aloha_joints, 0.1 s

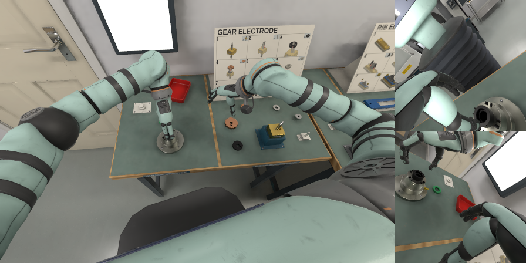R joints 24 63 -25 126 79 -78 40, 417 -223 974, 0 0 -100, 82 57 0, 81, tips 13 -10 103, 20 89 104, 6 89 105. L joints 74 12 -66 60 152 -132 -67, 402 -18 941, -3 0 -100, 100 3 -3, 54, tips 13 -6 105, 20 -72 105, 5 -72 105. Torso joints 312. Base. Head -17 56. Camera 93 -23 1426, 48 -16 -86, -30 -96 2
[1.297, 0.209, -1.147, 1.040, 2.644, -2.301, -1.173, 0.66, 0.013, -0.006, 0.105, 0.020, -0.072, 0.105, 0.005, -0.072, 0.105, 0.427, 1.091, -0.444, 2.203, 1.371, -1.362, 0.702, 1.00, 0.013, -0.010, 0.103, 0.020, 0.089, 0.104, 0.006, 0.089, 0.105, 0.312, 0.000, 0.000, 0.000, -0.300, 0.978]

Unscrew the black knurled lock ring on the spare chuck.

[1.293, 0.204, -1.146, 1.029, 2.642, -2.303, -1.179, 0.67, 0.013, -0.006, 0.105, 0.020, -0.072, 0.106, 0.005, -0.072, 0.105, 0.424, 1.086, -0.445, 2.197, 1.370, -1.358, 0.695, 1.00, 0.013, -0.010, 0.103, 0.020, 0.089, 0.104, 0.006, 0.089, 0.105, 0.313, 0.000, 0.000, 0.000, -0.298, 0.978]
